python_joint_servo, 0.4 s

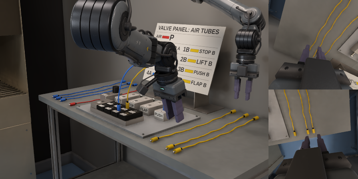R joints -12 31 -75 111 27 -62 6, 132 -28 130, 20 20 -96, 70 -71 0, 28. L joints 40 39 -76 86 -63 -31 9, 381 204 134, -3 -7 -100, -91 42 0, 28. Torso joints 743. Base. Camera 115 -1017 472, -11 96 -25, 99 11 -1
right.servo_j([-0.205, 0.535, -1.305, 1.934, 0.467, -1.076, 0.110])
right.gripper.move(0.028)
left.servo_j([0.691, 0.685, -1.324, 1.506, -1.106, -0.533, 0.153])
left.gripper.move(0.028)
torso.move(0.743)
base.move(0.000, 0.000, 0.000)

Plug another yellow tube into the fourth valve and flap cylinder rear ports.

right.servo_j([-0.213, 0.386, -1.159, 1.821, 0.294, -1.283, 0.119])
left.servo_j([0.714, 0.603, -1.457, 1.412, -1.012, -0.795, 0.044])
